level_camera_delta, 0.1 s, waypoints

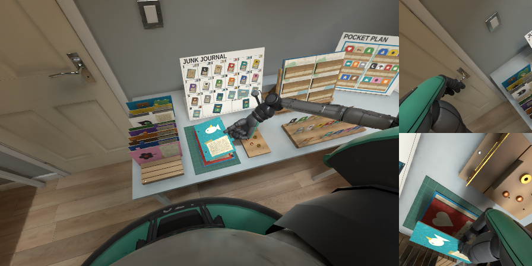R 124 521 355, -95 21 -25, 23 97 -7, 0, tips 15 40 124, 17 52 126, 6 45 63, -10 43 56, -22 42 51. L -362 69 241, 0 100 0, 25 0 -97, 96, tips 15 12 123, 21 -106 124, 4 -106 125, -13 -107 122, -28 -104 102. Base. Head -14 54. Camera 576, 1 83 56, 100 -1 0

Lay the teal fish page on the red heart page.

R501503500499501500500t501508497i502491497m500500500r500500500l500500500 L500500500500500500500 B501500500 E500499
